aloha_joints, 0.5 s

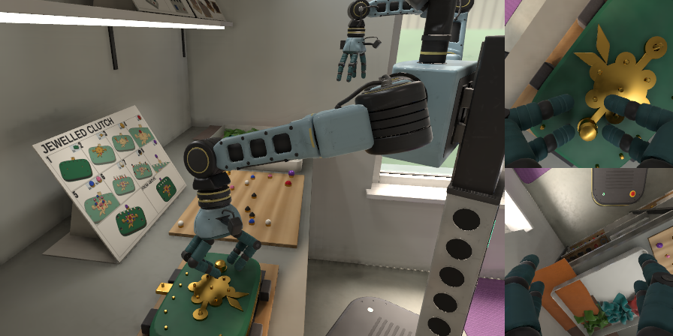R joints -1 140 24 114 -36 85 123, 365 -247 327, 0 0 -100, 0 100 0, 112, tips 19 -66 131, 19 66 131, -19 66 131, -19 -66 131. L joints 71 116 -90 103 -94 84 54, 203 616 57, -23 10 -97, 40 92 0, 28, tips 19 22 109, 19 -22 109, -19 -23 109, -19 22 109. Torso joints 623. Base. Camera -167 1001 476, 58 -73 -36, -78 -62 0
[1.244, 2.029, -1.566, 1.789, -1.643, 1.459, 0.938, 0.25, 0.019, 0.022, 0.109, 0.019, -0.022, 0.109, -0.019, -0.023, 0.109, -0.019, 0.022, 0.109, -0.017, 2.451, 0.424, 1.982, -0.629, 1.488, 2.150, 1.00, 0.019, -0.066, 0.131, 0.019, 0.066, 0.131, -0.019, 0.066, 0.131, -0.019, -0.066, 0.131, 0.623, 0.000, 0.000, 0.000]

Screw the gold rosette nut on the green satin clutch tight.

[1.202, 1.976, -1.545, 1.792, -1.707, 1.517, 0.953, 0.25, 0.019, 0.022, 0.109, 0.019, -0.022, 0.109, -0.019, -0.022, 0.109, -0.019, 0.022, 0.110, -0.017, 2.451, 0.424, 1.982, -0.629, 1.488, 2.149, 1.00, 0.019, -0.066, 0.131, 0.019, 0.066, 0.131, -0.019, 0.066, 0.131, -0.019, -0.066, 0.131, 0.623, 0.000, 0.000, 0.000]
